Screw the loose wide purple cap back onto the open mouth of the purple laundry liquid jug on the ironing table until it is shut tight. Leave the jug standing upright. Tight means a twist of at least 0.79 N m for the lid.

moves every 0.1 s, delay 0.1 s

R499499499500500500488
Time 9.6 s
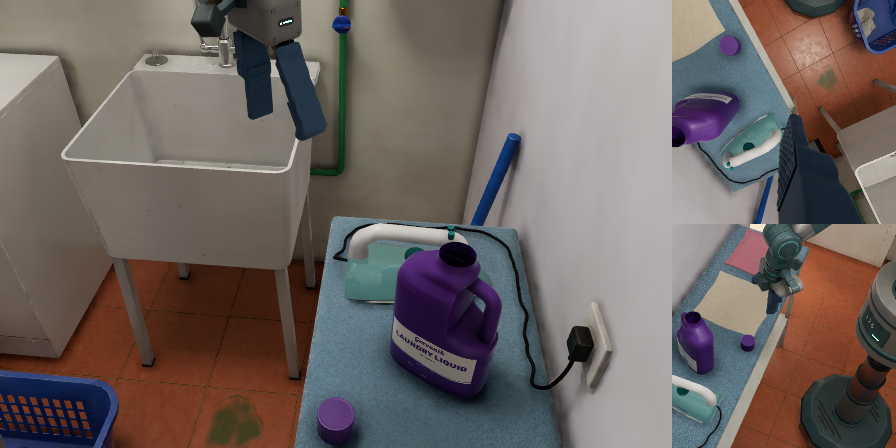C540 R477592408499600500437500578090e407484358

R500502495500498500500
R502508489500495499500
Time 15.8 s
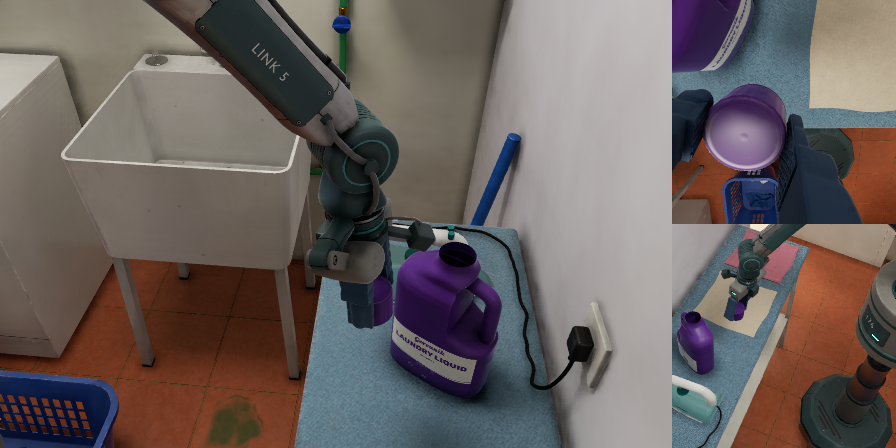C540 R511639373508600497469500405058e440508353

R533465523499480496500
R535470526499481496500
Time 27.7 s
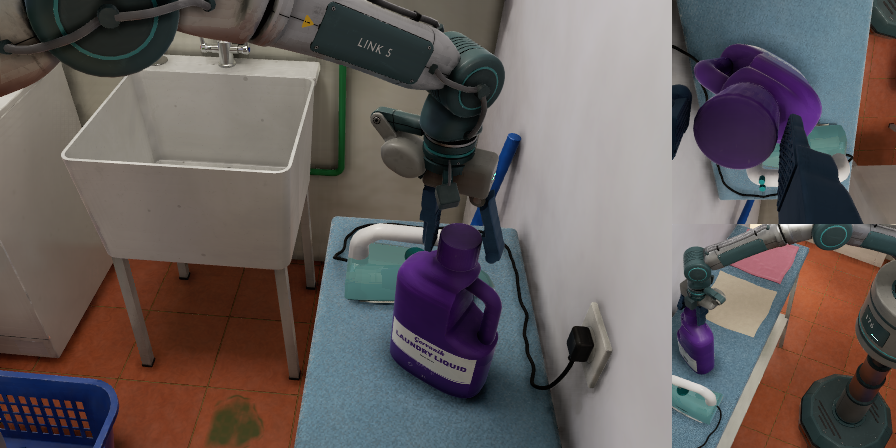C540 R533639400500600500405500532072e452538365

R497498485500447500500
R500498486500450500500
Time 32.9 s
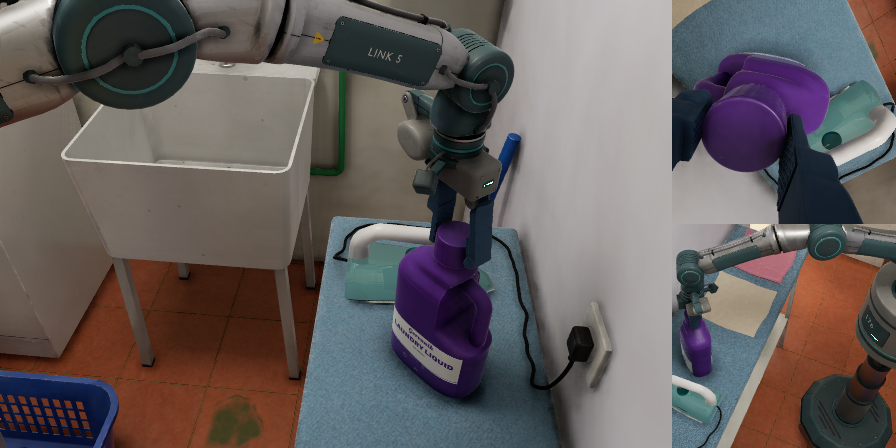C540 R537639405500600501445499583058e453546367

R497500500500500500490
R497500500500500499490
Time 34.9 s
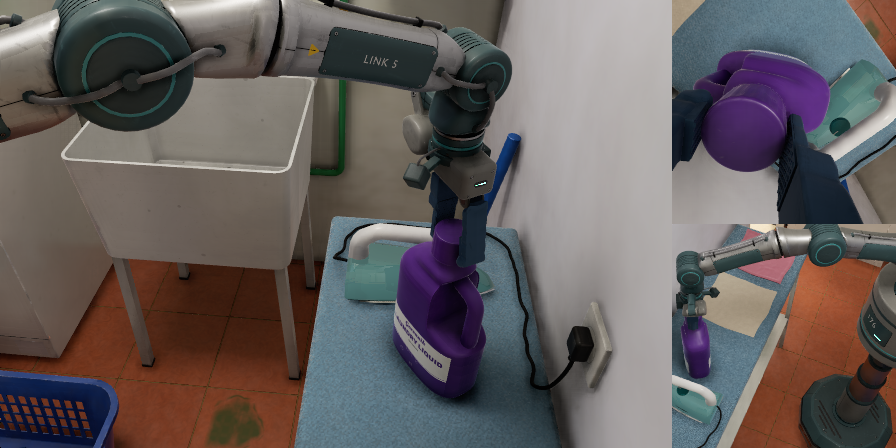C540 R538640407501600502461499592058e454553368

hold
R496533502
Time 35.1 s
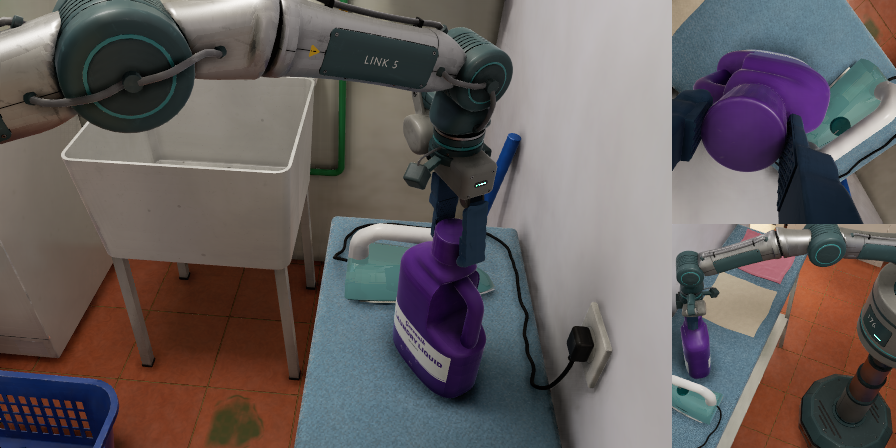C540 R538640407501600502461499592058e454553368

R495534502508502505500
hold
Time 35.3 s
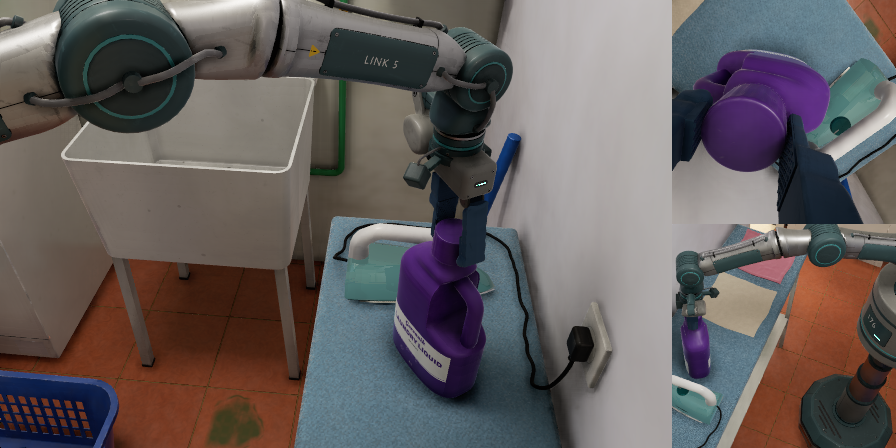C540 R538640407501600502462499592058e454552368

R496534502
hold
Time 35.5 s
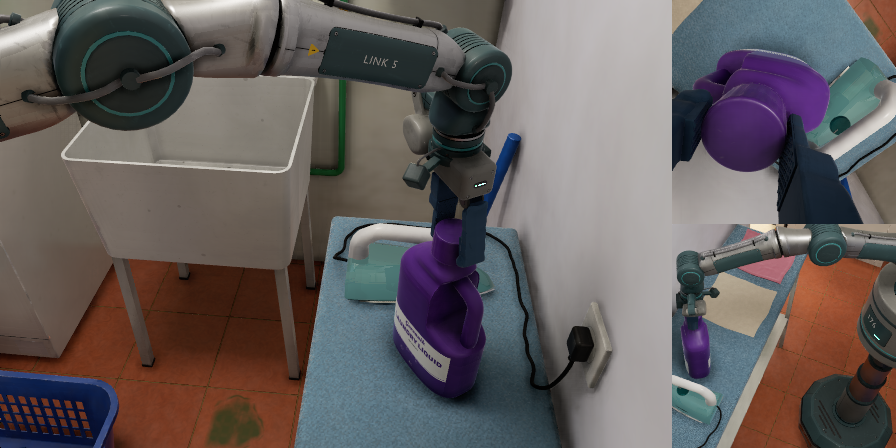C540 R538640407502600503462498592058e454552368

hold
R496536502
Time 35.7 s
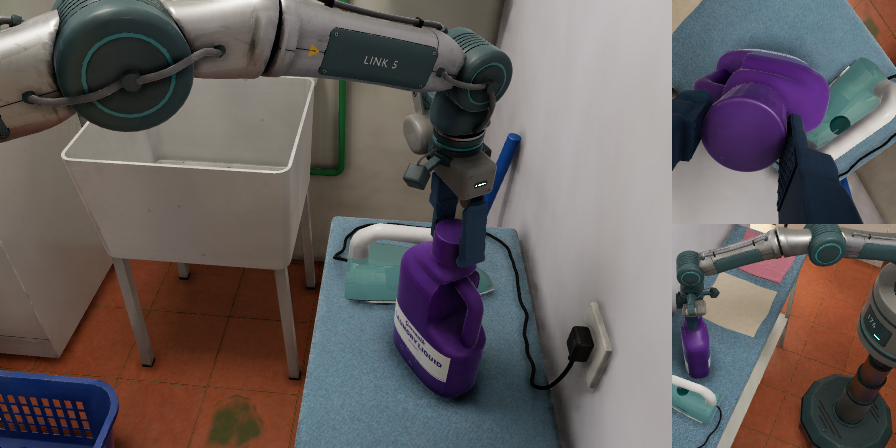C540 R538640407502600503462498592058e454552368

R496537502508503506500
R496537502508504506500
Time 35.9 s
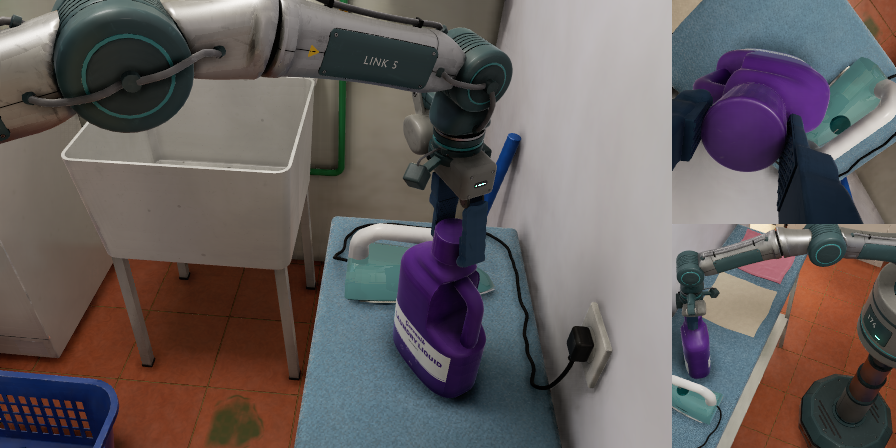C540 R538640407502600503462498592058e454553368

R496537502508506506500
R496537502508507506500
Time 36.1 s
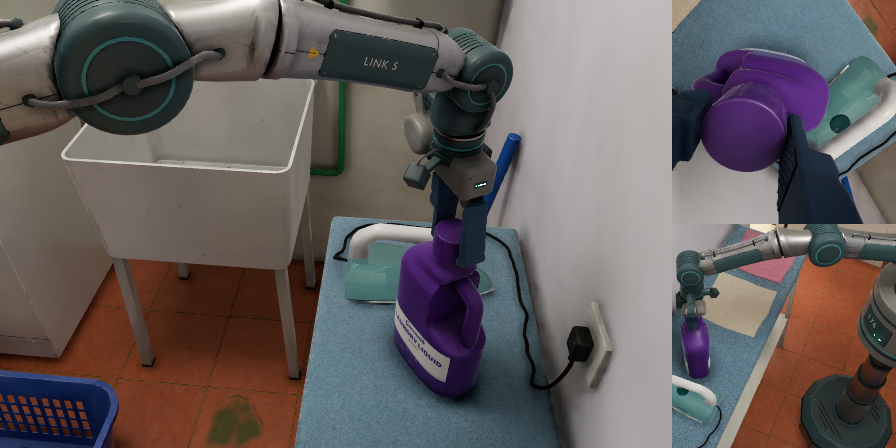C540 R538640407502600503464497593059e454553368

R497537502507508506500
hold
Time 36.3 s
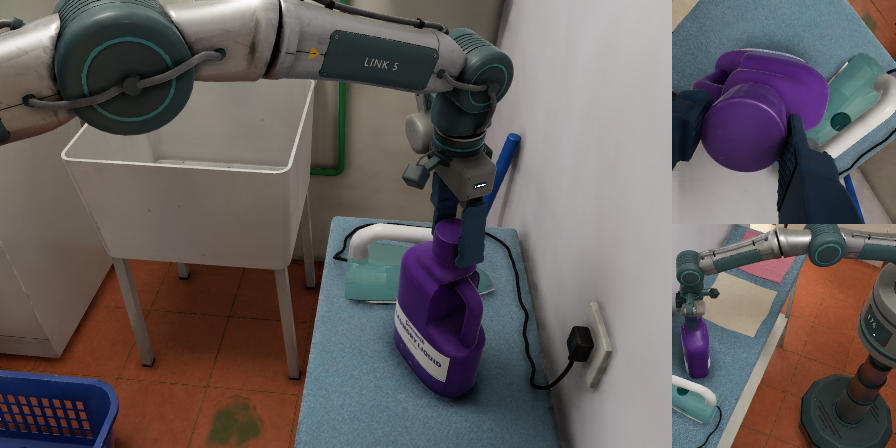C540 R538640407502600504466497594059e454553368

hold
hold
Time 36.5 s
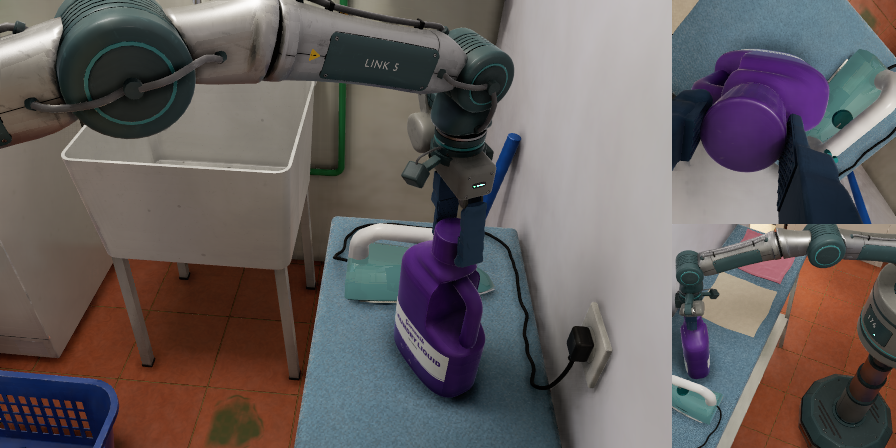C540 R538640407502600504468497595058e455554368

R494537501
R493536501
R494536501507504505500
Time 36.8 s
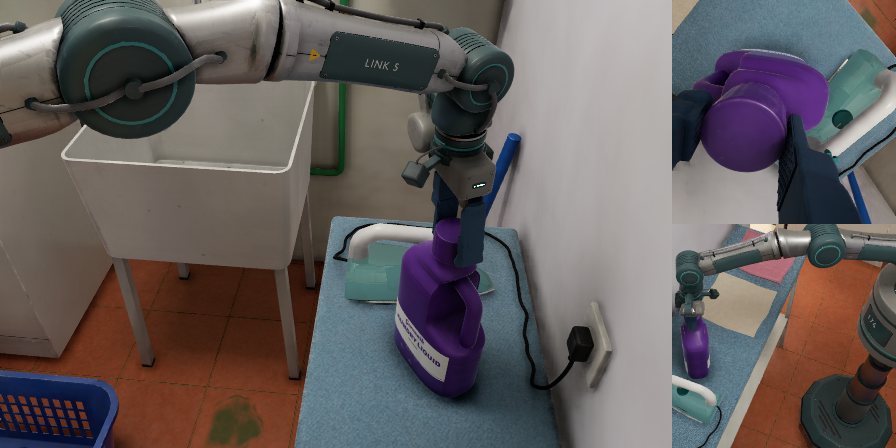C540 R538640407502600504469497595058e454553368

R494536501507505505500
R494536501507507505500
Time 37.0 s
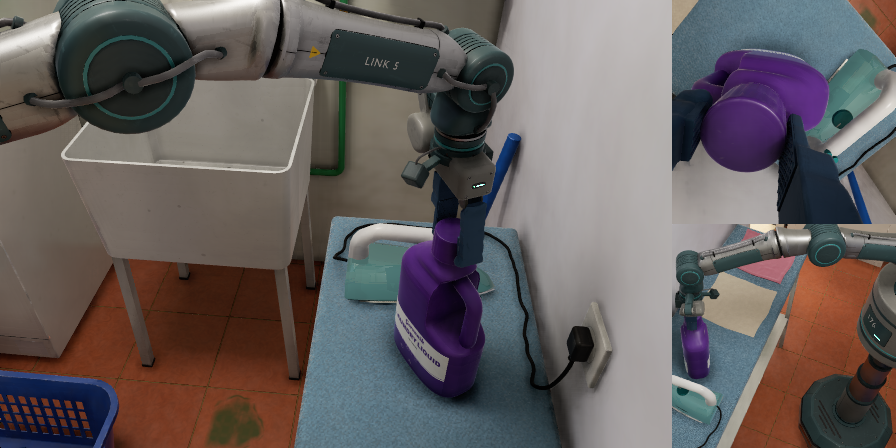C540 R538640407502600504469497595058e454552368

R495536501507507505500
R495536501507506505500
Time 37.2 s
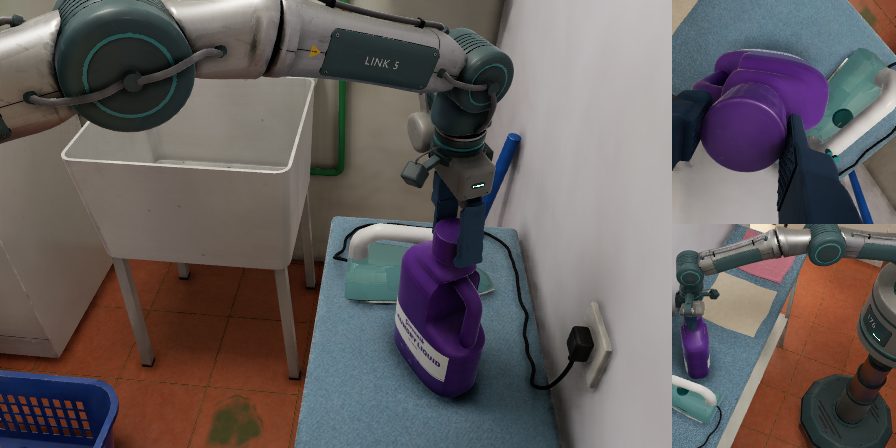C540 R538640407502600504470497595058e454552368

hold
hold
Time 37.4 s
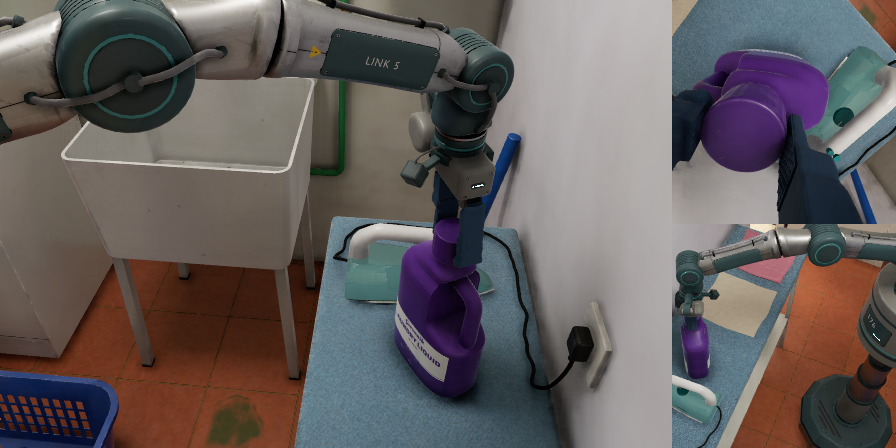C540 R539640407502600504472497596058e454552368

R495526501504504504500
R496516501501503504500
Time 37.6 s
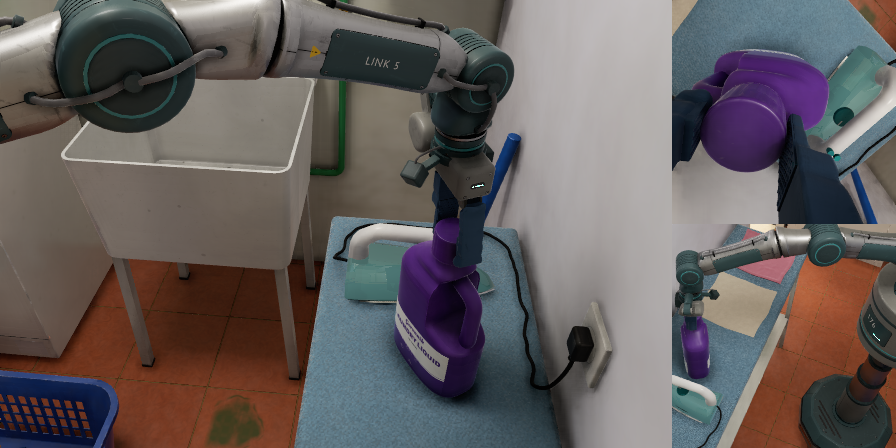C540 R539640407502600504472497596058e454552368

R496508500499502503500
R496501499497501501519
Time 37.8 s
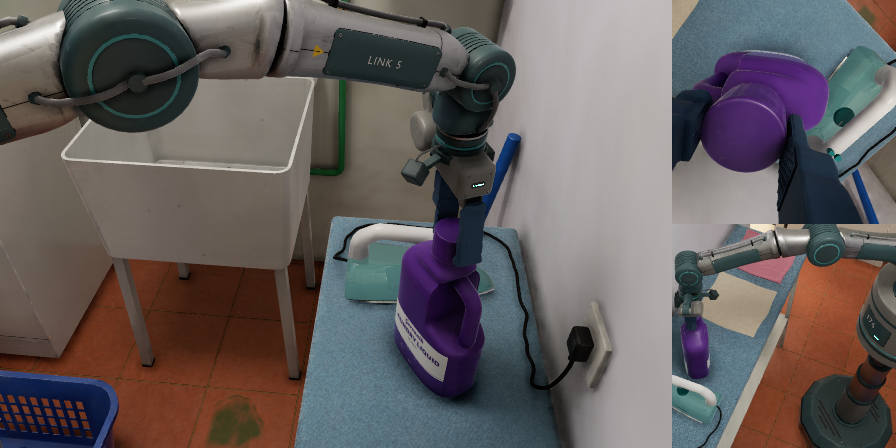C540 R539640408501600503473498596059e454552368

R495500498
hold
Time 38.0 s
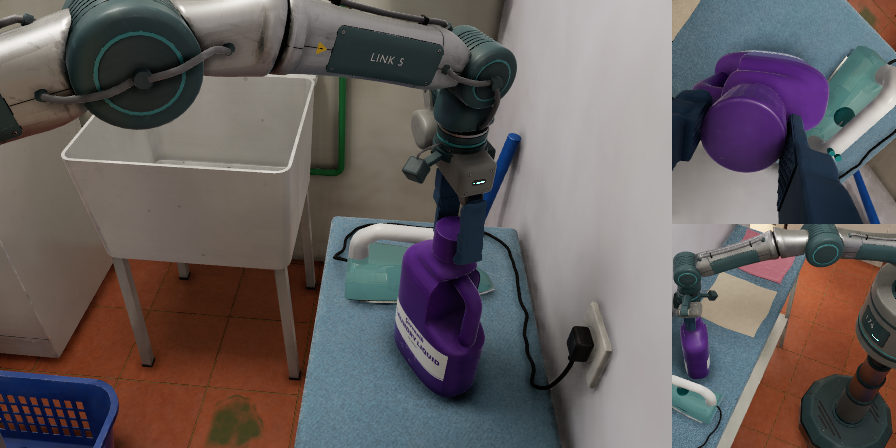C540 R539640408500600501473499596069e454551368

hold
R496495499
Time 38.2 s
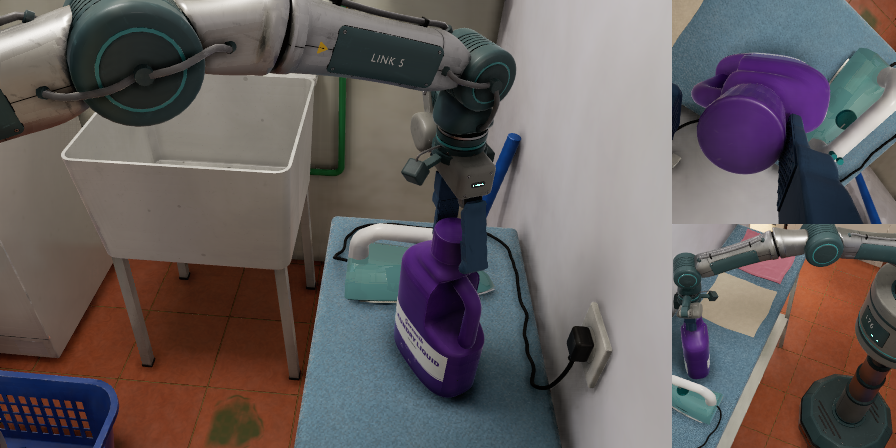C540 R539640407500600501473499596078e454551368

R496492501
R496487503
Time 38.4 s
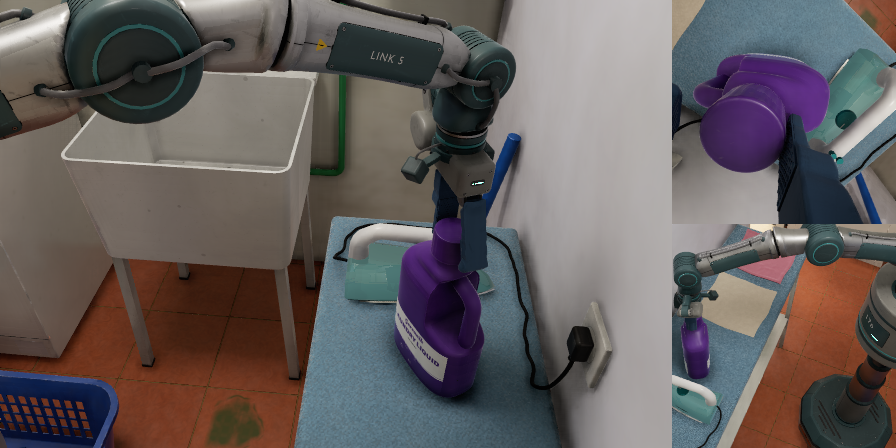C540 R538639408500600501473499596078e454550368

R496477503
R496467502
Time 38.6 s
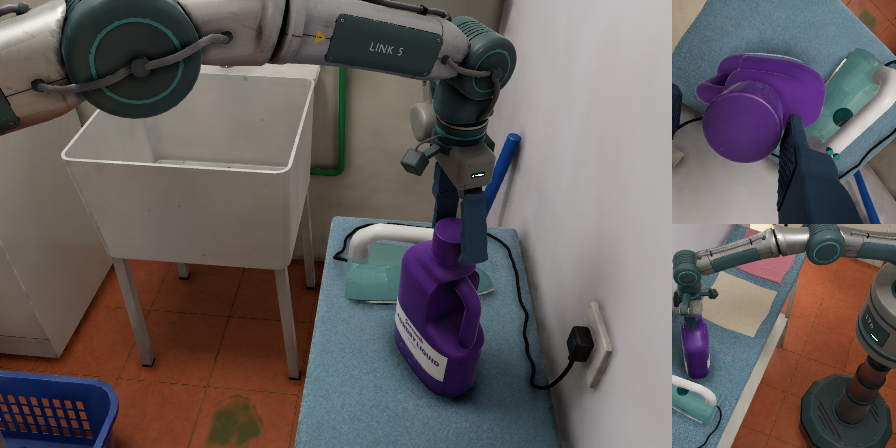C540 R538635408500600501473500596078e453548369

R497459501
R497458500
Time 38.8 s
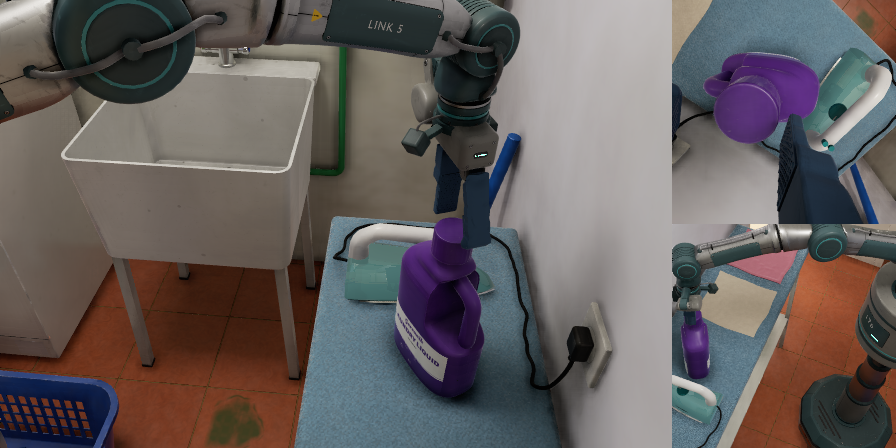C540 R538626409500600501473499596078e452544368

R497464499
R496474499
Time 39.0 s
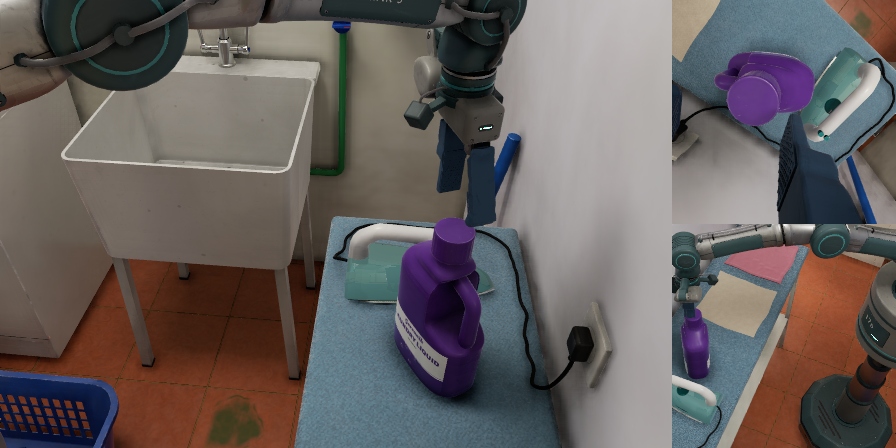C540 R538618409500600501473499596078e451542368

R497486499
R497495500
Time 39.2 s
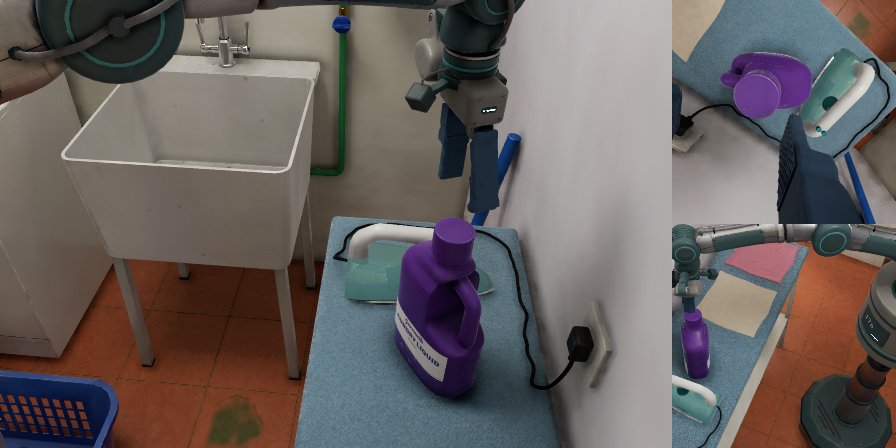C540 R538615409501600501473499596078e451541368

hold
hold
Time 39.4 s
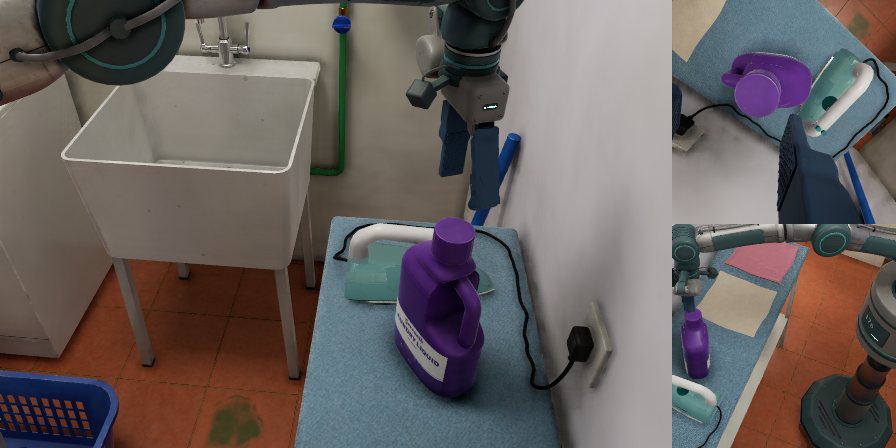C540 R538615409500600501473499596078e451541368

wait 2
R496498499
hold
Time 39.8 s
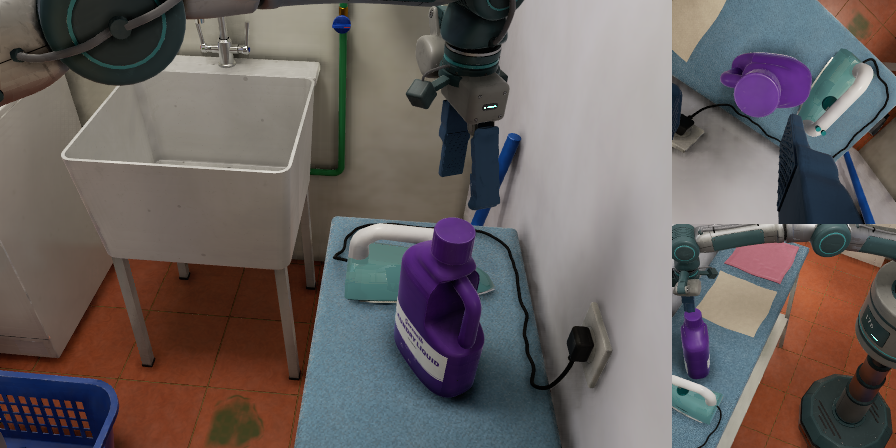C540 R538615409500600501473499596078e451541368

R496499499
hold
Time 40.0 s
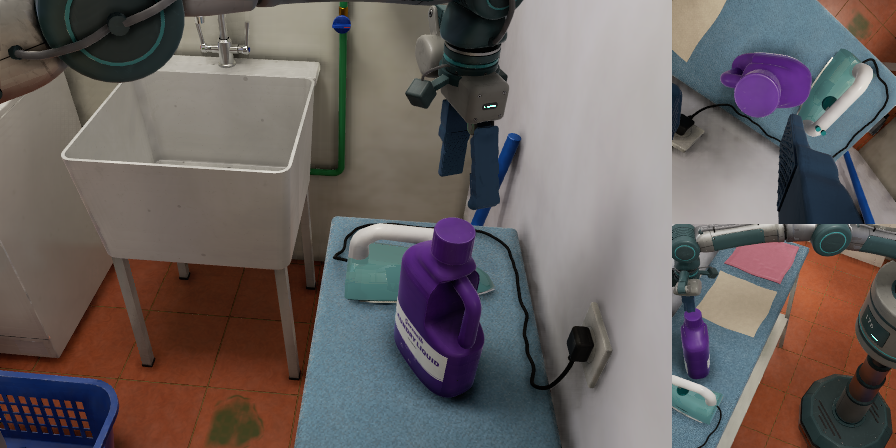C540 R538614409500600501473499596078e451541368

R497499499
hold
